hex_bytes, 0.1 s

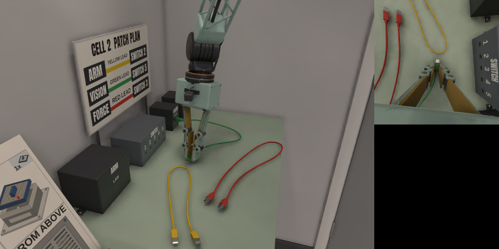R 14 496 825, -9 99 -15, -85 0 53, 14. Base. Camera 525, 0 43 90, 100 0 0

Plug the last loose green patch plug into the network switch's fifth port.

81B80277C800800800EEC800800800
